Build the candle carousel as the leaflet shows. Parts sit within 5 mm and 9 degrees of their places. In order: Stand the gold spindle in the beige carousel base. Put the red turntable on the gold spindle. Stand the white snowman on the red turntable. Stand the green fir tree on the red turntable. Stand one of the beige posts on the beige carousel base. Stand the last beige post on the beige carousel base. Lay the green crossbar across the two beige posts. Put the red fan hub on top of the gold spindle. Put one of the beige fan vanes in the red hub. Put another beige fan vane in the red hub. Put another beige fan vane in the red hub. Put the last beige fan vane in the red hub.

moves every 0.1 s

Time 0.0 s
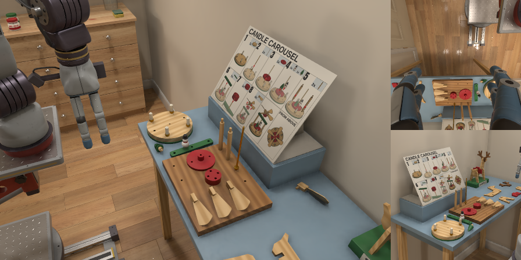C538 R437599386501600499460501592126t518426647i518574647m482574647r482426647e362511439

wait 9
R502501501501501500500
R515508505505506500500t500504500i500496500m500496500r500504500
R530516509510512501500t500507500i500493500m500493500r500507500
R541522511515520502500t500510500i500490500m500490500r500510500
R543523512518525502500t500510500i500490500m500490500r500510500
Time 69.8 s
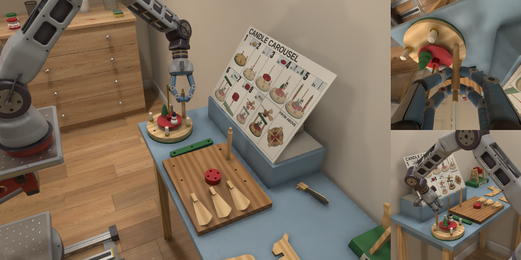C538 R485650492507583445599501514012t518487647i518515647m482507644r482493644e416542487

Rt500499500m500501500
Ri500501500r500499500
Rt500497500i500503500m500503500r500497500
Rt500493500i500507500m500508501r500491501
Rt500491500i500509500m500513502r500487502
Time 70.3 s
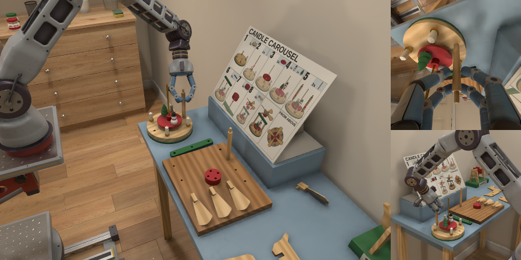C538 R485650492507583445599501514022t518481647i518519646m482513645r482488644e416542487

Ri500506500m500512502r500488502
Rr500492502
Rm500504501r500495501
hold
hold
R500498501m500501500
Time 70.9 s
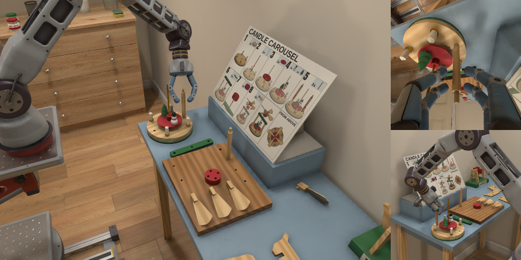C538 R485650492507583445599501514031t518476647i518524647m482523647r482477646e416542487

R500490506
R499481511
R499472513
R500467508501501500500
R506462496502502500500
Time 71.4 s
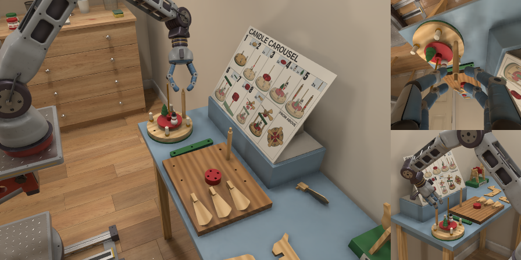C538 R485638496507584446599501514031t518476647i518524647m482523647r482477646e412539487

R513461481503503500500
R522472465504504500500
R529487454504505501500
R533498448504506501500
R533500448505506500500
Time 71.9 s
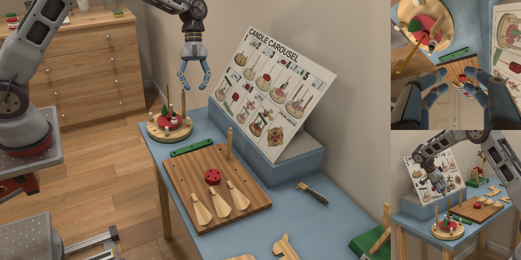C538 R497629476502587451600501506031t518476647i518524647m482523647r482477646e415537476

R532500448505506499500
R532500448505505499500
R533501448505505499500
R533500448505505499500
R533500448505505499500
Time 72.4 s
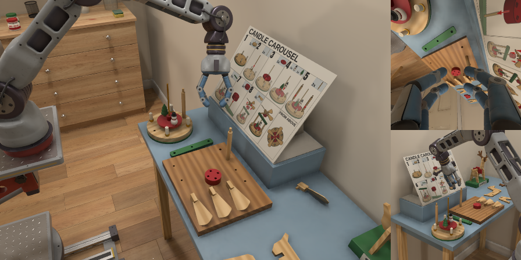C538 R514629450498591459600500496031t518476647i518524647m482523647r482477646e425542462

R531503449504505499500
R527516455504504499500
R521529465503504499500
R513535480502503499500
R505532493501502499500
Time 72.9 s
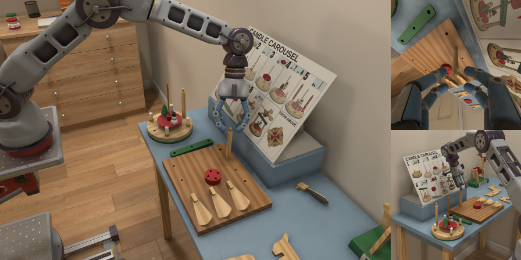C538 R524640433497594465599499489031t518476647i518524647m482523647r482477646e436553451

R500519500
hold
R500500500
hold
hold
R499510496
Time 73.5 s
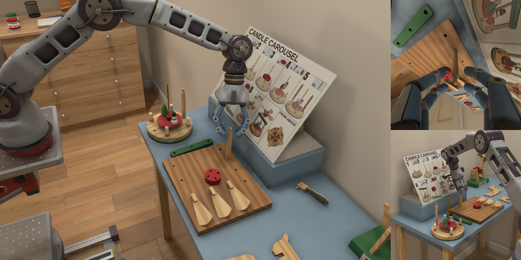C538 R524643433497594465599499489031t518476647i518524647m482523647r482477646e437554451

R498519492
R498522491
R499516494
hold
R500504499
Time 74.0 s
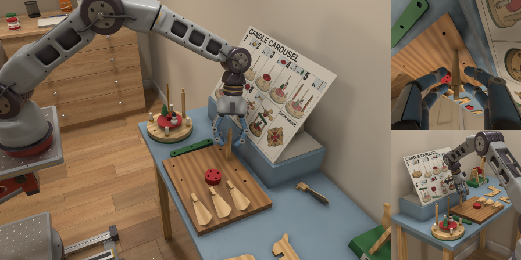C538 R523651430497594465599499489031t518476647i518524647m482523647r482477646e438556450

R500500500
hold
hold
Rt501504500i500497500m500497500r500503500
Rt501507500i500493500m500493500r500507500
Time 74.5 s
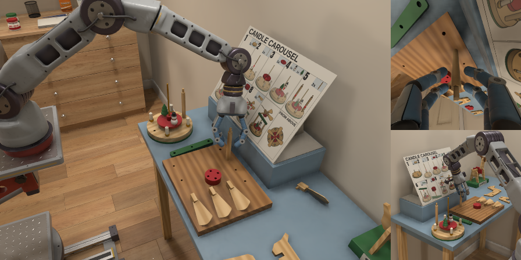C538 R523651430497594465599499489028t518478647i518522647m482522647r482478646e438556450

Rt500510500i500490500m500490500r500510500
Rt500505500i500489500m500490500r500510500
Rt500505500i500495500m500495500r500505500
Rt500501500i500499500m500499500r500501500
Rt500507497i500493497m500494497r500506497
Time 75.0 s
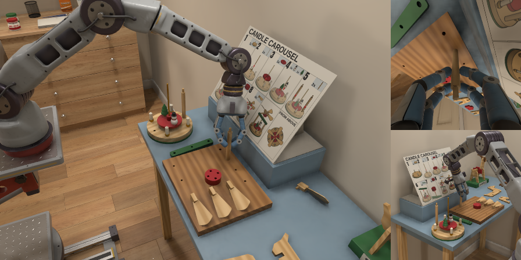C538 R523651430497594465599499489013t518486647i518515647m482513647r482487647e438556450

Rt500511495i500485493m500486494r500514494
Rt500514493i500480490m500482491r500517491
Rt500512495m500487494r500512494
Rt500513494i500480491m500488494r500512494
Rt500511496i500483493m500491496r500509496
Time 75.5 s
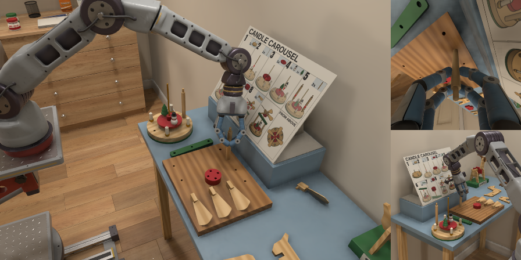C538 R523651430497594465599499489009t518488646i518513646m482506643r482494643e438556450

Rt500507498i500489496m500497499r500503499
Rt500505498i500491497m500499500r500501500
R500496500t500506498
R500490500m500498499
R500483500
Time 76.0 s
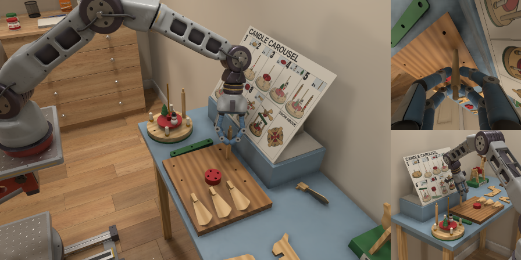C538 R523649430497594465599499489011t518487646i518513646m482507644r482493644e438556450

R500480500
R500483500
hold
R500498500
hold
hold
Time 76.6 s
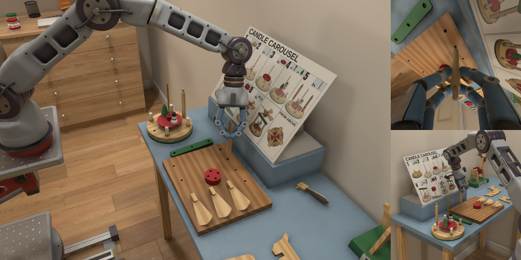C538 R523643430497594465599499489011t518487647i518513646m482507644r482493644e436553450

R487496505
R473491511
R459485516501500500500
R454485517t500507497i500490496m500497498r500503498
R450483518
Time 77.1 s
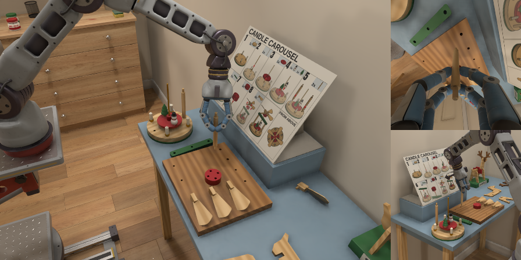C538 R510639435498594466599499489010t518487646i518513646m482507644r482493644e426541452

R449484519500500501500t500509497i500488496m500495498r500505498
R449484519t500510496i500486494m500493497r500507497
R450484519t500511495i500484493m500491496r500509496
R450485521t500512495i500482492m500489496r500510496
R451488522t500513494i500480491m500488494r500512494
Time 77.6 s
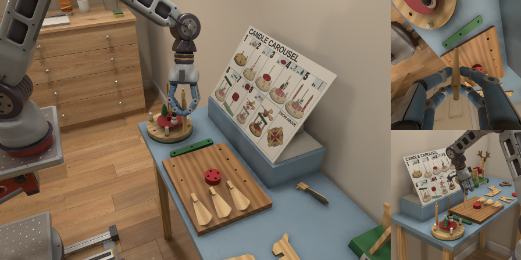C538 R484631445497594466599499489009t518488646i518513646m482506644r482494643e405526455

R453496527501501502500
R457506531
R462517536
R466523536
R473523533t500511495i500483493m500491496r500509496
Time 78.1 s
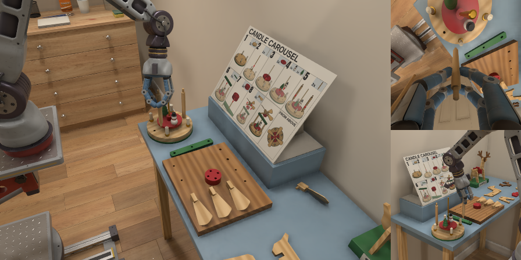C538 R464635461496594466599500489009t518488646i518513646m482505643r482494643e394520460

R479521527t500512495i500481492m500489495r500511495
R486519518t500513494i500480491r500512494
R491518510t500509496i500486494m500494497r500506497
R497511504t500505498i500491497m500499500r500501500
R499505502
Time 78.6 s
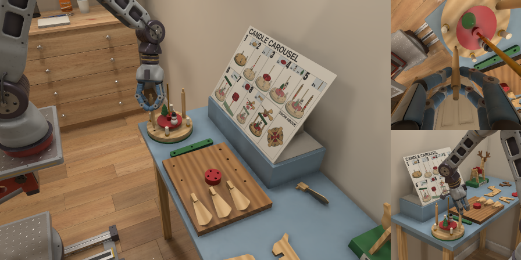C538 R457645469496594466599501489010t518487646i518513646m482506644r482494644e395522465

R500500500
hold
hold
R501502500
R501505499
R501506499
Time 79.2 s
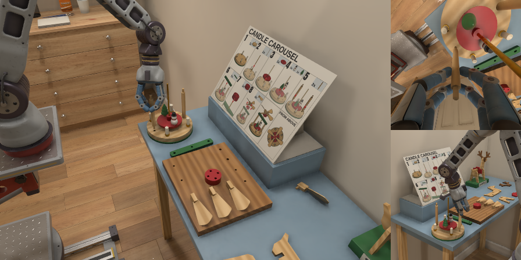C538 R457645469495594467599501489010t518487646i518513646m482507644r482493644e396522465

R500505499
R500505500
R500505500
hold
hold
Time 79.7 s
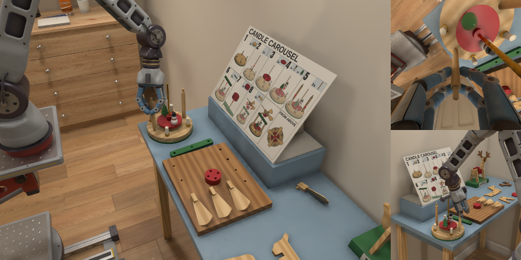C538 R457648469495594467599501489010t518487646i518513646m482507644r482493644e397523466

hold
R499503500
R499507501
R499509501499500499500
R499508501
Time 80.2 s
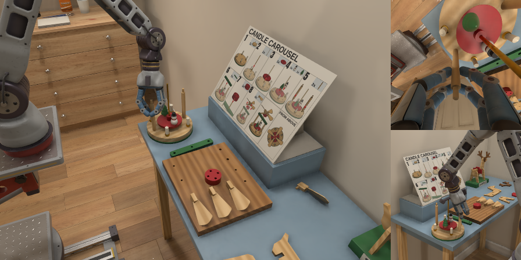C538 R457650469496594466599500489010t518487646i518513646m482507644r482493644e399524466

R499505501
hold
hold
Rt500508497i501489496m500496498r500505498
Rt500509497i501487495m500494497r500507497
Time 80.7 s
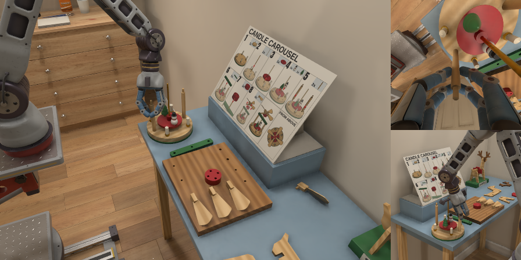C538 R457651470496594466599500489010t518487646i518513646m482506644r482493644e399524467

Rt500504499i500493498m500497499r500503499
Rt500499500i500499500m500500501r500499500
Ri500501500m500501500
Rt500499500m500501500r500498500
Rt500499500i500501500m500502500
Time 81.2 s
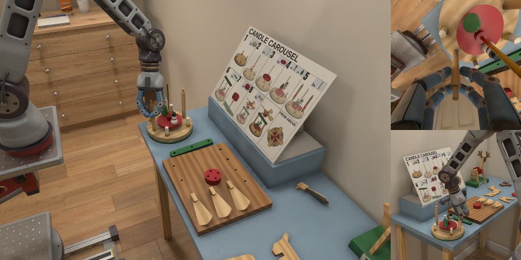C538 R457651469496594466599500489013t518486647i518515647m482508645r482492644e399524467

Ri500501500m500502500r500498500
Rt500495500i500505500m500506500r500494501
Rt500492500i500508500m500512501r500489502
Rm500512502r500488502
Rt500496500i500505500m500510501r500491501
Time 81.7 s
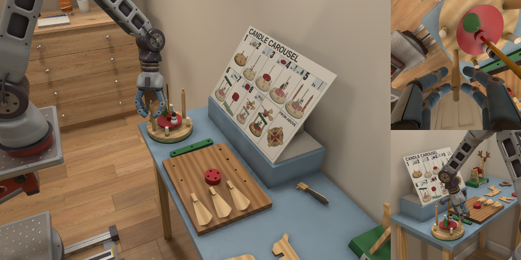C538 R457651469496594466599500489028t518478647i518522647m482519646r482481646e399524467

hold
Rm500503500r500497500
hold
hold
R499495497
R499487491
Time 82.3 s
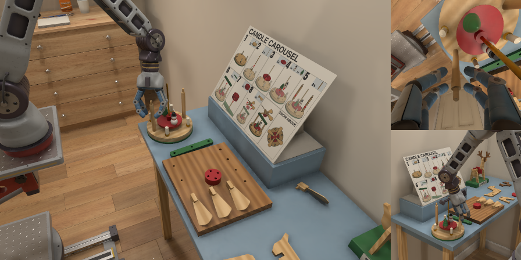C538 R457651469496594466599500489031t518477647i518523647m482523646r482477646e399524467

R500479486
R503474485
R511471485500501500500
R522468485500503500500
R533481487500504500500
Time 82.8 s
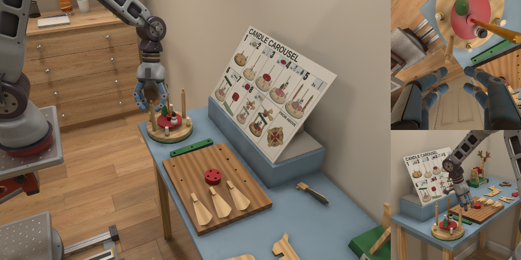C538 R461638462496594466599499487031t518477647i518523647m482523646r482477646e393520461

R540506492499505500500
R543529496499505500500
R543539499499505500500
R541540499500505499500
R541542500500506499500
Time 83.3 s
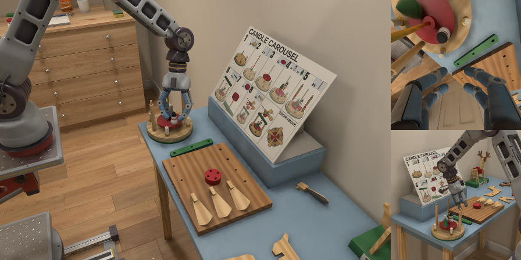C538 R481649460493594466598500478031t518477647i518524647m482523646r482477646e414532463

R541540500500505499500
R541541500500505500500
R537537499500504499500
R532532499
R523522500500501499500
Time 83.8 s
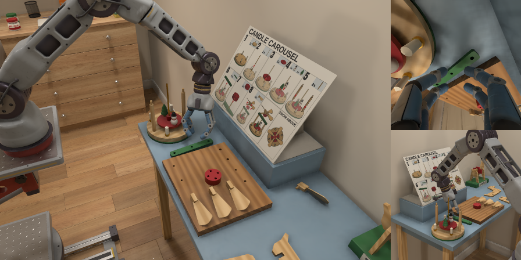C538 R500667459490594467596500470031t518477647i518524647m482523646r482477646e433551465

hold
hold
hold
hold
R501505500t500502500i500498500m500499501r500501501
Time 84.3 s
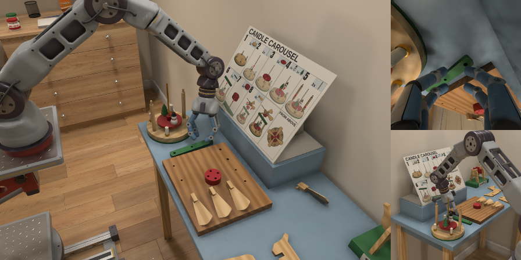C538 R503670459490594467595499470031t518477647i518524647m482523646r482477646e435555465

R501509500501500499500m500499500r500501500
R501511500t500506498i500492498m500493498r500507498
R499508500t500501500i500498500m500499500r500502500
R500506504500497500500t500502499i500497499m500497499r500503499
R499503508500494500500t500498501i500502501m500501501r500499501
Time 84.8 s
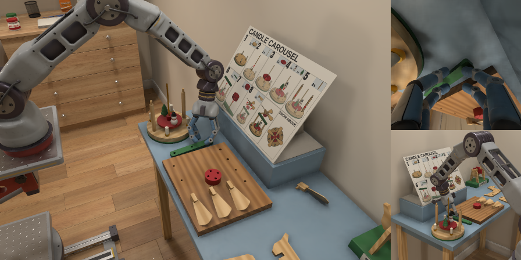C538 R503673460492594467596498471022t518481646i518519645m482520646r482480646e436556465

R499503512500492501500
R498502513500491501500i500503502
R499499510500493501500i500503502
R499495505500496500500i500503502
R500495501i500503502
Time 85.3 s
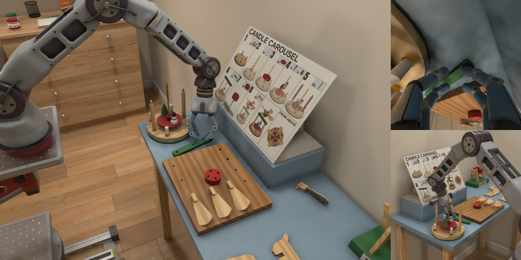C538 R503673464495594467598499482026t518479647i518521647m482521646r482480647e435555468

Ri500501500
Ri500499499
hold
hold
R501497499502505500500t500497500i500503500m500503500r500497500
R501494499505510499500i500503500
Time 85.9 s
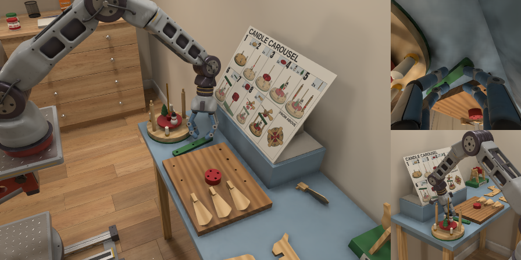C538 R503671464494595468598499478028t518478647i518522647m482522646r482478647e435554468

R502493498508518498500
R502495498510524497500
R502497498511528496500
R502497498511529494500
R502497498510529493500
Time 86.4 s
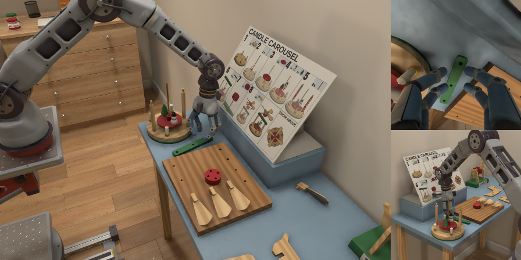C538 R504669464492599488580499439031t518476647i518524647m482523646r482477647e434552461

R502497497509528492500
R501498498507524493500
R501498499506518494500
R501499500503510496500
R500499499
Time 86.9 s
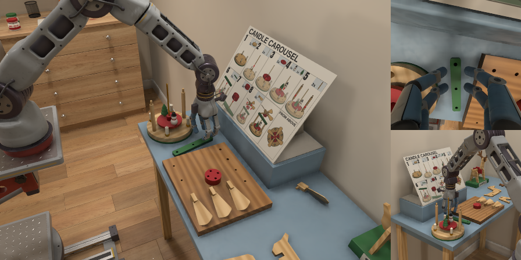C538 R505668463500600499557499418031t518476647i518524647m482523646r482477647e431547456

hold
hold
hold
R500511501
R501521501501500500500
R500524501
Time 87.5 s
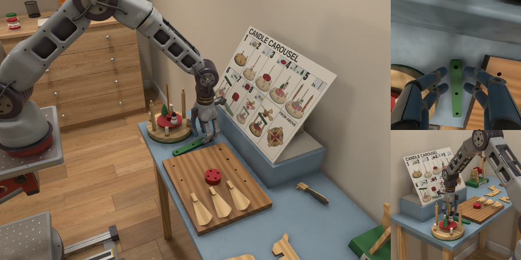C538 R505674464500600500557500418031t518476647i518524647m482523646r482477647e433549456

R500517500
R500510500
hold
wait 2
Rt500504500i500497500m500497500r500504500
Rt500505500i500495500m500495500r500505500
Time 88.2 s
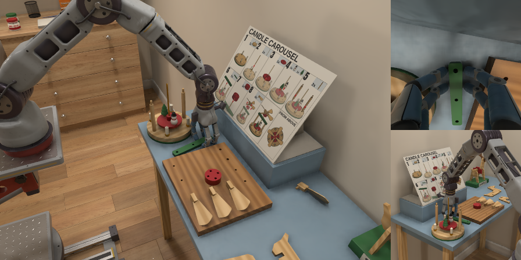C538 R505677464500600500557500418030t518477647i518523646m482523646r482477647e435552456

Rt500505500r500505500
Rt500504500i500495500m500495500r500505500
Rt500505498i500493498m500493498r500507498
Rt500514494i500481492m500481492r500520492
Rt500521490i500470485m500470485r500530485
Ri500471486m500471486
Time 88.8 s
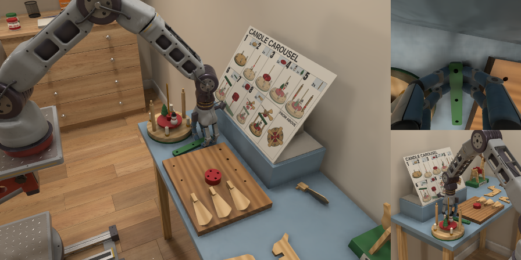C538 R505677464500600500557500418020t518483646i518519646m482518646r482482646e435552456

Rt500521491i500470486m500471486r500530485
Rt500521490i500469485m500469485r500531484
Rt500522490i500469484m500469484
hold
R500497500
R500493500
R500489500
R500488500
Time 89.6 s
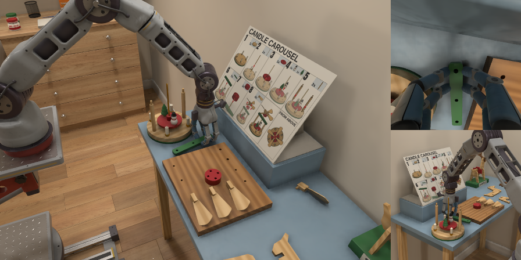C538 R505675464501600500557500418020t518483646i518518646m482518646r482483646e434551456

R500490500
hold
hold
hold
R495487506
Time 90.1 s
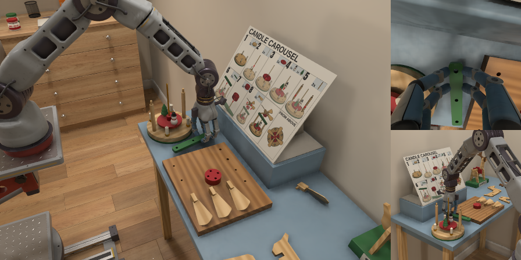C538 R505672464500600500557500418020t518483646i518518646m482518646r482483646e433549456

R489473513500499500500
R484459519
R482457521
R481452523499499500500
R481452523499498501500
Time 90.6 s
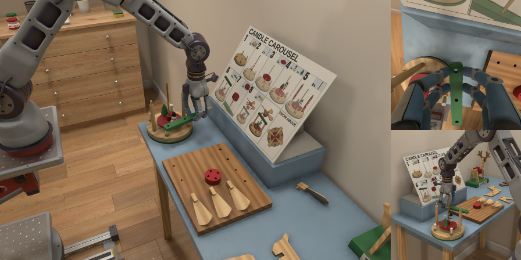C538 R497652474501600500558499419020t518483646i518518646m482518646r482483646e421538459

R481452523500498501500
R481453523500498501500
R480452523
R480453523500499500500
R480457523500499500500
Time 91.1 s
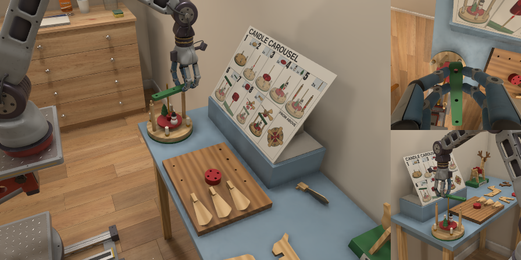C538 R487628485501600500560499420020t518483646i518518646m482518646r482483646e405527462

R481464523500499501500
R486484518500499501500
R491503511
R496510505
hold
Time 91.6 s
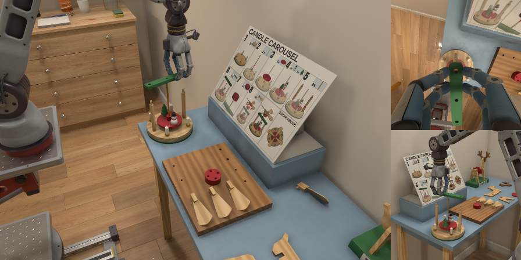C538 R481624492501600499561499421020t518483646i518518646m482518646r482483646e399523464

hold
hold
R500504499
R499507499
R499508500
R500506500
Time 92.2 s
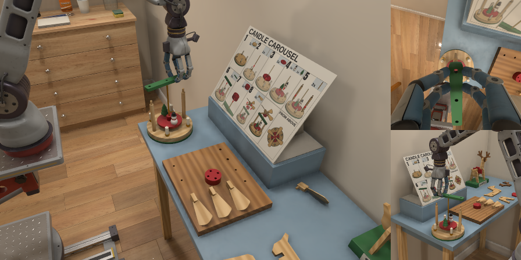C538 R481626491501600500561499421020t518483646i518518646m482518646r482483646e400524464

R500504500
hold
hold
hold
R500507500
R499514500
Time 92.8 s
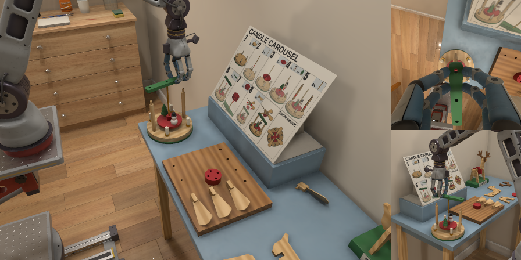C538 R481627491501600500561499421020t518483646i518518646m482518646r482483646e400524464

R499519501
R499517501501500500500
R500515501
R500511499
R500506500
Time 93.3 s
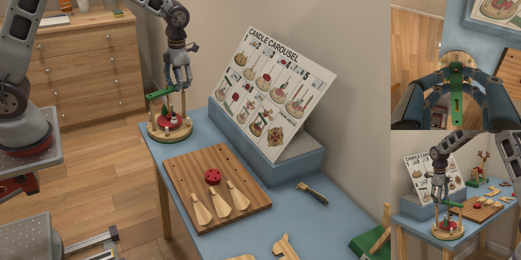C538 R481635492500600500561500421020t518483646i518518646m482518646r482483646e403526465

hold
hold
hold
R501502500
R501504500
R501505500
